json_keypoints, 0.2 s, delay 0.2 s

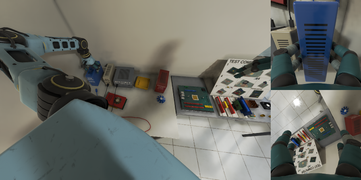R 555 -172 426, 0 0 -100, 0 100 0, 112, tips 19 -66 131, 19 66 131, -19 66 131, -19 -66 131. L 288 631 159, -1 -1 -100, -57 82 0, 49, tips 19 32 130, 19 -33 131, -19 -33 131, -19 32 131. Base. Head 40 58. Camera 107 49 689, 40 34 -85, 64 -77 0
{"right": {"points": [554.7, -171.7, 545.9, 554.6, -237.9, 426.0, 554.6, -106.2, 425.7], "thumb": [18.6, -65.8, 131.2], "index": [18.6, 65.7, 131.2], "middle": [-18.6, 65.7, 131.2], "ring": [-18.6, -65.7, 131.2]}, "left": {"points": [288.5, 631.4, 279.5, 268.1, 659.2, 159.4, 307.5, 602.3, 159.5], "thumb": [18.6, 32.3, 130.4], "index": [18.6, -33.1, 131.3], "middle": [-18.6, -33.1, 130.9], "ring": [-18.6, 32.4, 131.0]}, "base": [0.0, 0.0, 0.000], "head": [0.698, 1.013]}

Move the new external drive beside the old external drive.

{"right": {"points": [554.4, -172.8, 545.9, 554.1, -238.7, 425.9, 554.1, -107.0, 425.8]}, "left": {"points": [319.8, 651.4, 231.9, 304.3, 674.0, 111.9, 335.2, 629.4, 111.8], "thumb": [18.5, 6.1, 122.0], "index": [18.6, 7.0, 114.9], "middle": [-18.6, 7.4, 114.5], "ring": [-18.6, -6.8, 114.8]}}
